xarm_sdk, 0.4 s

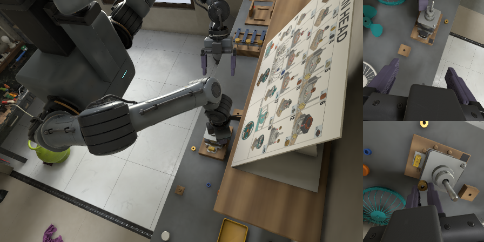R 484 -20 108, 0 0 -100, -48 88 0, 18. L 414 191 218, 9 -50 -86, -98 -17 0, 94. Base. Camera 631 -364 907, -34 40 -85, 91 36 -20
right.set_servo_cartesian([483.6, -19.9, 108.0, 179.9, -0.2, -151.2])
right.set_gripper_position(159)
left.set_servo_cartesian([414.0, 191.0, 218.3, -179.9, -30.2, -80.1])
left.set_gripper_position(850)
base.move(0.0, 0.0, 0.0)

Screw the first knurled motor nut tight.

right.set_servo_cartesian([483.7, -22.9, 107.9, 179.9, -0.2, -169.2])
right.set_gripper_position(87)
left.set_servo_cartesian([414.0, 190.9, 218.1, -179.9, -30.2, -80.1])
